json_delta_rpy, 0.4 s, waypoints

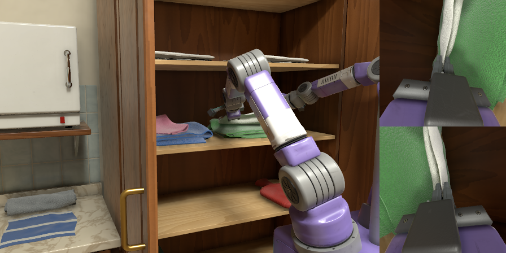R 662 -146 1166, 84 33 -44, 46 1 89, 8. L 662 28 1165, 81 -41 -42, -46 0 -89, 8. Camera -538 715 1299, 92 -38 -13, -38 -92 0

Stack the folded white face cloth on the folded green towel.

{"right": {"position": {"x": 8.9, "y": -0.1, "z": -25.3}, "rotation": {"roll": 0.1, "pitch": 2.3, "yaw": -0.2}, "grip": 0.05}, "left": {"position": {"x": 9.4, "y": 0.1, "z": -25.7}, "rotation": {"roll": 0.0, "pitch": 2.5, "yaw": 0.3}, "grip": 0.05}}
